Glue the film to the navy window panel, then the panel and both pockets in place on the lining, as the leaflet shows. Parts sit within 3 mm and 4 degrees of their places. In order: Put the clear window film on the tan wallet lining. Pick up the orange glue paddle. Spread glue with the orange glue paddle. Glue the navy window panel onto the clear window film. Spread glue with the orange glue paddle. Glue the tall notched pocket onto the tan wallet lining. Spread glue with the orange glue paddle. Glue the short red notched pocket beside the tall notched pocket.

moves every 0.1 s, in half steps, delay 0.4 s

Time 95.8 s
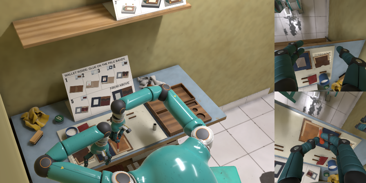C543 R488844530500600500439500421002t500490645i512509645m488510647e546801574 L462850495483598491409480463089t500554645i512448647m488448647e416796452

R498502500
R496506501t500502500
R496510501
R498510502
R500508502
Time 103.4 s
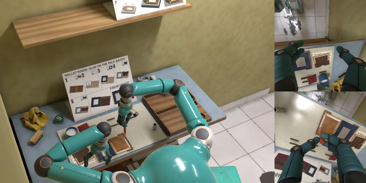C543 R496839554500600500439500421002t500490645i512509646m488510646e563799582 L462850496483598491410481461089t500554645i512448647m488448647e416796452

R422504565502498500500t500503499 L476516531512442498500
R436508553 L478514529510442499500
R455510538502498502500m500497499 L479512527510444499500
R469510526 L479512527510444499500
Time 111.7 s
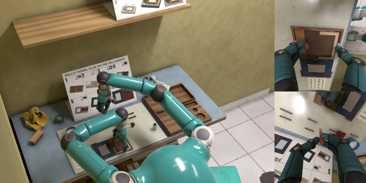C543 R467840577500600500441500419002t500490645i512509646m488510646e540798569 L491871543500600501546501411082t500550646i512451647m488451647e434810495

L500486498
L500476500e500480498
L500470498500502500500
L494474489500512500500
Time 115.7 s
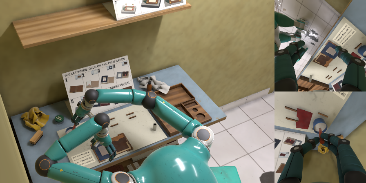C543 R432840554461591512442486420002t500490645i512509646m488510647e528799557 L471835500500600500416500555082t500550646i512451647m488451647e416799455

hold
R500502500
R500496500t500503499m500497499 L500500500
R500488500t500504499i500498500m500496499
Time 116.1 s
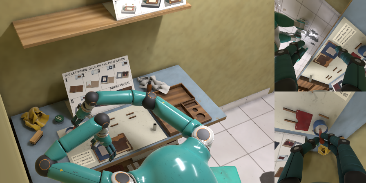C543 R432843554461591512442486420002t500490645i512509646m488510646e528801557 L471835500500600500416500555082t500550646i512451647m488451647e416799455

R500476500i500499500
R500466500t500502499m500497499
R500464500
R502468498
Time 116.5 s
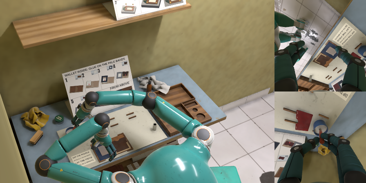C543 R432842554461592512442486420002t500490645i512509646m488510646e528801558 L471835500500600500416500554082t500550646i512451647m488451647e416799455

R519482491500500498500
R538492483497500494500
R557500474494500489500
R573502468494500485500e532492532
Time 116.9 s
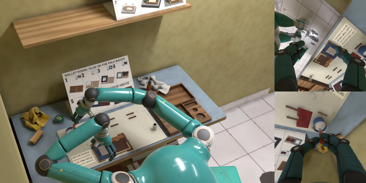C543 R432836554461591512442486420002t500490645i512509646m488510647e528797556 L471835500500600500416500554082t500550646i512451647m488451647e416799455

R584504461493500481500e532490530
R591506456493500479500e532492526 Le500500500
R595512455493500477500e529494524
R595514455493500475500
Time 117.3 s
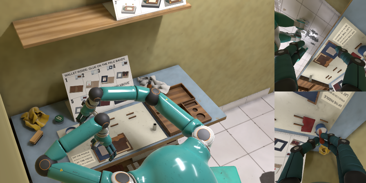C543 R442834550467594510441487420002t500490645i512509646m488510647e531796560 L471835500500600500416500554082t500550646i512451647m488451647e416799455

R593516456493500477500
R591522456493500477500
R580524461493500481500
R565524469494500485500
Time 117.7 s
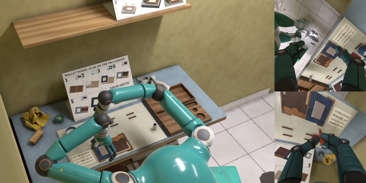C543 R463836540481598506440493421002t500490645i512509646m488510647e539794567 L471835500500600500416500555082t500550646i512451647m488451647e416799455

R546522478494500489500
R530518486
R515510494498500496500
hold
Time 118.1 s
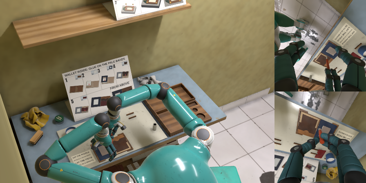C543 R482840532496600502439499421002t500490645i512509646m488510647e544796572 L471835500500600500416500554082t500550646i512451647m488451647e416798454

R500500500
hold
hold
R500506498
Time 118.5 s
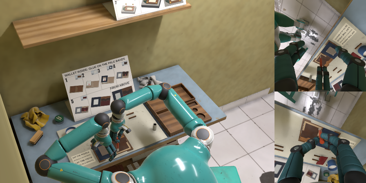C543 R487843530500600500439500421002t500490645i512509646m488510647e546798574 L471835500500600500416500554082t500550646i512451647m488451647e416798454

R500510498
R500510500
R500508500
R500506500
R500504500
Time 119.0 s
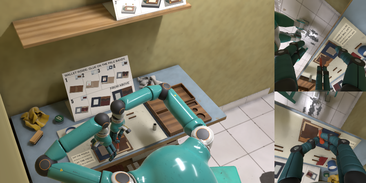C543 R487844529500600500439500421002t500490645i512509646m488510647e546799574 L471835500500600500416500554082t500550646i512451647m488451647e416798455

R500504500
hold
R500502500
R500502502
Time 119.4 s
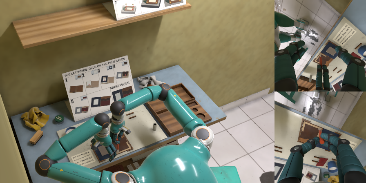C543 R487846529500600500439500421002t500490645i512509646m488510647e546800574 L471835500500600500416500555082t500550646i512451647m488451647e416798455

R500504502
R500504500
hold
R500500500
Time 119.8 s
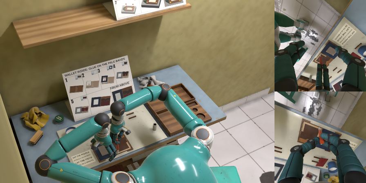C543 R487846529500600500439500421002t500490645i512509646m488510647e546800574 L471835500500600500416500555082t500550646i512451647m488451647e416798455

hold
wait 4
R500498500 L493504511500502500500i500499500
R502498500 L487510526
R508500503 L481518541500506498500e501502506
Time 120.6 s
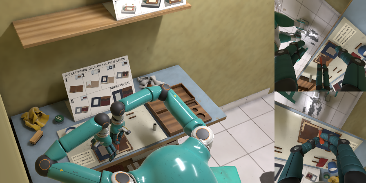C543 R487847529500600500439500421002t500490645i512509646m488510646e546800574 L471835500500600500416500554082t500550646i512451647m488451647e416798455

R515500508 L475524554502510498500t500501500e501500506
R520500512 L465530569504514498500
R522500511 L458536582503518496500
R519502510 L455538589501520496500
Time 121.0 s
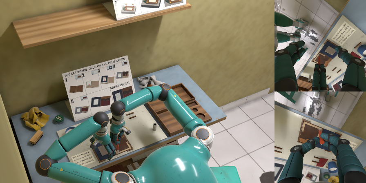C543 R488846529500600500439500421002t500490645i512509646m488510646e546800574 L469837503500600500417500556082t500550646i512450647m488451647e416800456

R519500510 L455538589503522496500
R521500509 L455538589505524495500
R521500509 L455536589505524495500e514526543
R520500512 L455536589506524497500e516518542
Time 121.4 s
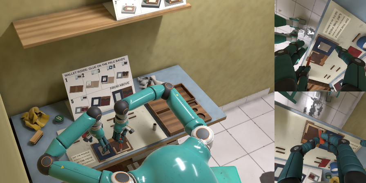C543 R492846532500600500439500421002t500490645i512509646m488510646e550800576 L461843519504600501424502565083t500551646i512450647m488451647e416803459

R520500512 L455536589506524497500
R519500510 L455534590506522497500
R519500510 L457536588506518497500
R520500512 L462530578506514497500
